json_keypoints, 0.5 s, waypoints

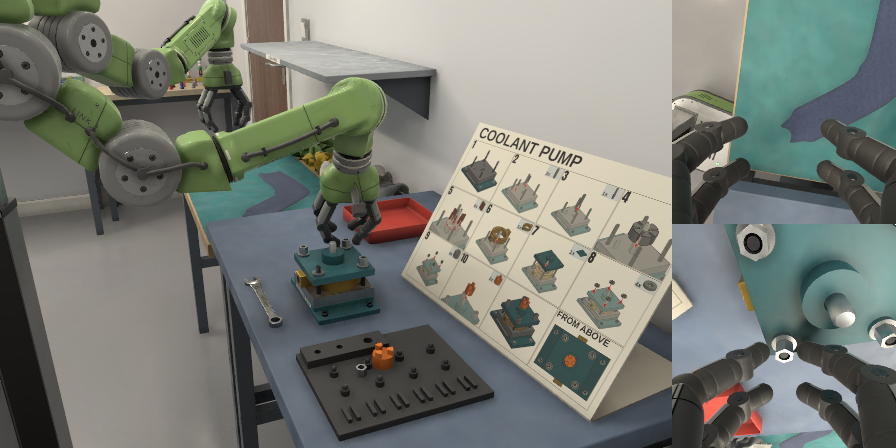R 509 4 93, -2 37 -93, -100 -5 0, 20, tips 18 -18 147, 18 18 147, -18 17 147, -18 -17 146. L 295 561 170, 0 0 -100, 92 39 0, 55, tips 19 35 146, 18 -36 146, -18 -35 147, -18 35 146. Base. Camera 369 -899 481, 13 92 -38, 99 -14 -1
{"right": {"points": [511.3, -40.5, 204.1, 528.9, 5.3, 92.8, 488.9, 3.4, 92.8], "thumb": [18.3, -17.9, 146.8], "index": [18.4, 18.0, 146.9], "middle": [-18.4, 17.3, 146.6], "ring": [-18.4, -17.2, 146.4]}, "left": {"points": [295.0, 561.0, 290.1, 329.4, 575.4, 170.1, 260.6, 546.5, 170.1], "thumb": [18.7, 35.1, 146.2], "index": [18.4, -35.6, 146.4], "middle": [-18.4, -35.1, 146.6], "ring": [-18.4, 35.3, 146.1]}, "base": [0.0, 0.0, 0.000]}

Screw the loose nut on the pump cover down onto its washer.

{"right": {"points": [509.7, -40.4, 203.8, 520.1, 4.2, 92.5, 500.1, 4.3, 92.4], "thumb": [18.3, -6.5, 143.8], "index": [18.4, 3.3, 142.3], "middle": [-18.4, 3.8, 142.6], "ring": [-18.4, -4.4, 142.4]}, "left": {"points": [295.8, 560.8, 289.9, 330.2, 575.2, 169.9, 261.3, 546.3, 169.9], "thumb": [18.7, 34.9, 146.2], "index": [18.4, -36.2, 146.3], "middle": [-18.4, -34.9, 146.6], "ring": [-18.4, 35.4, 146.2]}, "base": [0.1, -0.1, 0.000]}
